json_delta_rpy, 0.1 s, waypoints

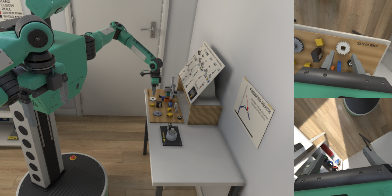R 399 -359 525, 1 -1 -100, 0 100 -1, 110. L 366 596 78, 0 0 -100, -42 91 0, 47. Base. Camera 822 -741 903, -30 79 -53, 92 39 6

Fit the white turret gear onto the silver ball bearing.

{"right": {"position": {"x": -0.1, "y": -0.1, "z": -0.5}, "rotation": {"roll": 0.3, "pitch": 0.7, "yaw": -0.1}}, "left": {"position": {"x": -0.2, "y": 1.0, "z": -6.5}, "rotation": {"roll": 0.4, "pitch": -0.2, "yaw": 0.8}}, "base": {"forward": 0.4, "left": -0.7, "turn_left": 0.0}}
